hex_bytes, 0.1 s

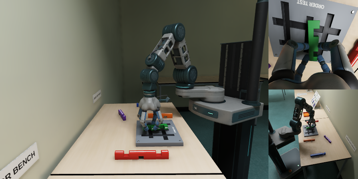R 70 353 781, 0 100 -1, -61 -1 -79, 41, tips 0 -29 156, 31 0 157, 0 31 157, -30 0 156. Base. Camera 409, -1 20 98, 100 3 0

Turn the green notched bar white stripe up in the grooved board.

7C07F77167A77BF81CD6D800800800800800800800800800800800800800800800
